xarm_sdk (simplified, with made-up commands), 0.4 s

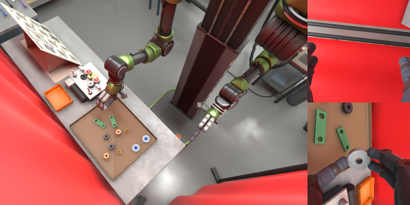R 524 -210 976, 73 2 -68, 68 -3 73, 28, tips 0 -24 145, 12 21 147, -12 21 146. L 359 215 1071, 100 0 7, 7 0 -100, 126, tips 0 75 145, 12 -74 147, -12 -74 147. Base. Camera 694 193 1857, -36 -24 -90, -67 74 7
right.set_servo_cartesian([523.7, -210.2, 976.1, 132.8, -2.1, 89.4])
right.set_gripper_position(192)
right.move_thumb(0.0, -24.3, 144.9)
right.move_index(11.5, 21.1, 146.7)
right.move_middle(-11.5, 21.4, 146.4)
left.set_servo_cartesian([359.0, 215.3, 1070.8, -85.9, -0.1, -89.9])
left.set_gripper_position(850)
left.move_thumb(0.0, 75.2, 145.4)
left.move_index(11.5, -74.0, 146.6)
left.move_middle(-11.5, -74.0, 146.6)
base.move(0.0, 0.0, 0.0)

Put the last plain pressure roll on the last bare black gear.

right.set_servo_cartesian([507.4, -282.2, 978.9, 149.1, -26.9, 43.5])
right.set_gripper_position(94)
right.move_thumb(0.0, -16.6, 142.8)
right.move_index(11.5, 15.3, 145.2)
right.move_middle(-11.5, 15.2, 144.7)
left.set_servo_cartesian([359.1, 215.5, 1070.7, -85.8, -0.1, -89.9])
left.move_index(11.5, -74.1, 146.5)
left.move_middle(-11.5, -74.1, 146.5)
